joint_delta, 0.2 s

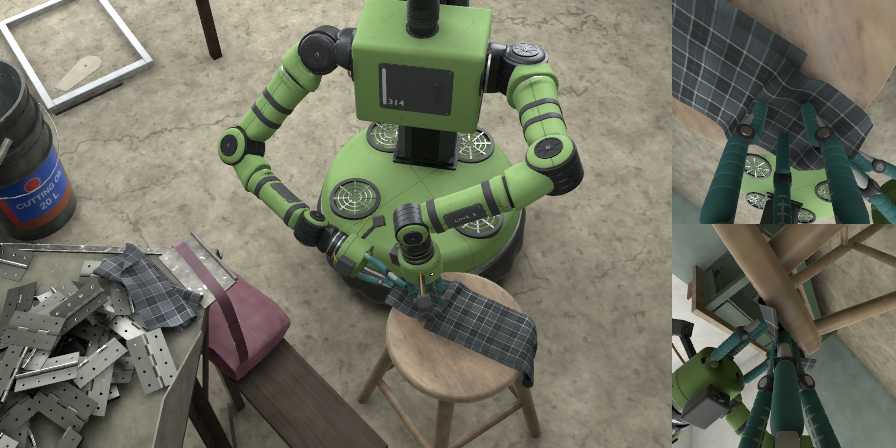R joints 31 41 -59 107 101 -20 35, 465 30 460, 33 92 -21, -7 -20 -98, 4. L joints 102 20 -114 96 93 -79 -65, 483 95 466, 7 19 -98, 66 -74 -10, 41. Torso joints 273. Camera 1305 186 1872, -56 -19 -81, -23 97 -7

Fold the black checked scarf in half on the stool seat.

R500499500499500499500496 L497499499499499502499501
